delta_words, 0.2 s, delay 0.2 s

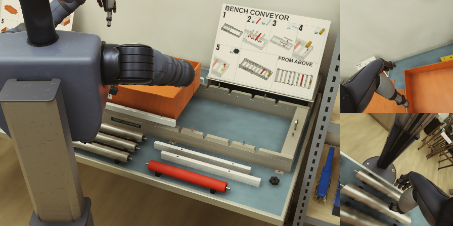R -292 1037 1209, 12 96 27, -40 30 -87, 49, tips 15 15 124, 21 79 125, 4 79 126, -12 80 122, -28 82 110. L -236 758 1553, 0 100 0, -3 0 -100, 96, tips 15 12 123, 21 -106 124, 4 -106 125, -13 -107 122, -28 -104 102. Base. Camera 1132, -1 62 79, 100 2 0

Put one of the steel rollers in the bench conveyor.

R left 4 down 6 near 3 tipaway 1 ccw 1 open 1t500500500i500501500m500500500l500500500 L right 0 B500500500
